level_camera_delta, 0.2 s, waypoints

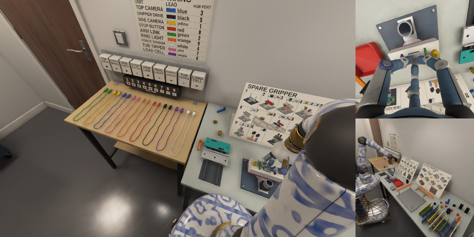R 391 580 253, -4 100 -2, -41 0 91, 12, tips 0 -14 146, 12 7 146, -12 7 146. Base. Camera 1477, 0 75 67, 100 0 0

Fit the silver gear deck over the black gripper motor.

R500484500500500500496t500500501i500500501m500500501 B500500500
